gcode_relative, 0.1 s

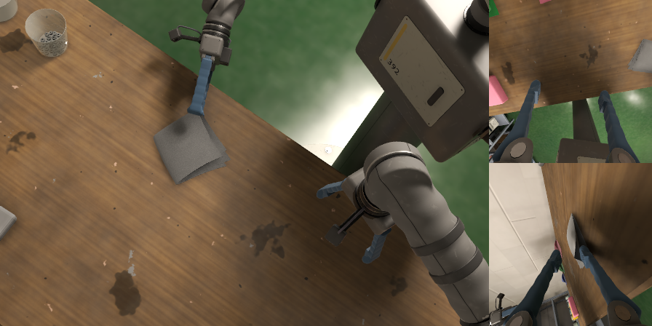R 448 -238 48, 66 68 -32, -23 -23 -95, 40. L 379 170 258, 0 0 -100, 3 -100 0, 124. Camera 775 247 1261, -27 -25 -93, -85 52 11

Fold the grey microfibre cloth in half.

G4 P0
